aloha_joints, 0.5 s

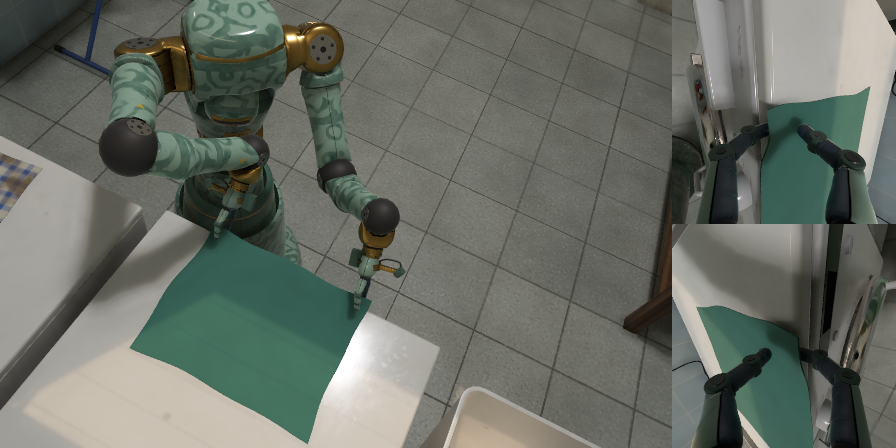R joints 118 17 -121 134 73 -96 -19, 331 -95 15, 46 -46 -76, -54 54 -65, 18, tips 0 -15 95, 0 14 95. L joints 45 3 -2 95 21 -94 145, 543 117 15, 58 -31 -75, 50 -59 63, 18, tips 0 16 95, 0 -13 95. Torso joints 284. Camera 909 -210 974, -47 30 -83, 33 93 15
[0.777, 0.053, -0.043, 1.661, 0.373, -1.633, 2.538, 0.22, 0.000, 0.016, 0.095, 0.000, -0.013, 0.095, 2.065, 0.290, -2.119, 2.343, 1.281, -1.679, -0.330, 0.21, 0.000, -0.015, 0.095, 0.000, 0.014, 0.095, 0.284]

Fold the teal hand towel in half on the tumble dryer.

[0.778, 0.054, -0.042, 1.661, 0.375, -1.634, 2.538, 0.15, 0.000, 0.012, 0.097, 0.000, -0.011, 0.097, 2.066, 0.287, -2.115, 2.341, 1.285, -1.681, -0.330, 0.21, 0.000, -0.014, 0.096, 0.000, 0.014, 0.097, 0.284]
